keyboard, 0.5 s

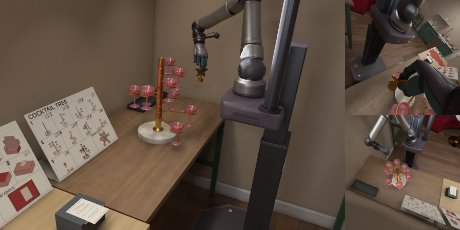R 185 428 1596, 0 100 0, 12 0 -99, 0, tips 14 38 123, 22 50 124, 6 51 124, -10 43 56, -22 41 51. Base. Camera 775, 2 41 91, 100 -6 0

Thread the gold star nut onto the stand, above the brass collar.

> a41 r77 s5 e13 index 1 5 3 middle 1 4 3
